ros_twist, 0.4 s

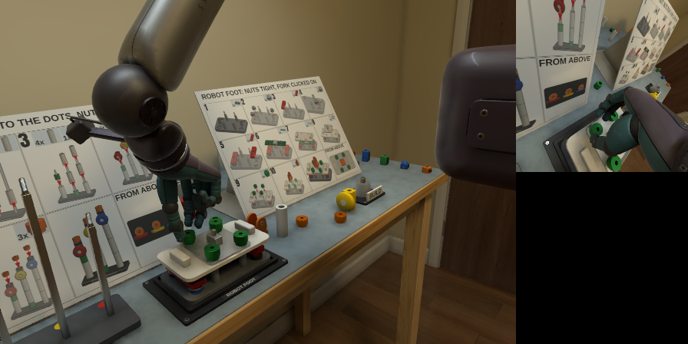R 497 159 84, 1 1 -100, 53 -85 0, 29, tips 15 25 124, 24 69 125, 6 69 125, -10 41 66, -21 39 60. Base. Camera 51 398 329, 71 -63 -31, -68 -74 -6

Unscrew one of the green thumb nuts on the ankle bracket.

twist: {linear: {x: -0.002, y: -0.001, z: 0.001}, angular: {x: -0.01, y: 0.00, z: -2.19}}
gripper: {position: 0.029}
thumb: {thumb_x: 0.000, thumb_y: 0.000, thumb_z: 0.000}
index: {index_x: 0.000, index_y: 0.000, index_z: 0.000}
middle: {middle_x: 0.000, middle_y: 0.000, middle_z: 0.000}
ring: {ring_x: 0.000, ring_y: 0.000, ring_z: 0.000}
little: {little_x: 0.000, little_y: 0.000, little_z: 0.000}
cmd_vel: {linear: {x: 0.000, y: 0.000}, angular: {z: 0.000}}
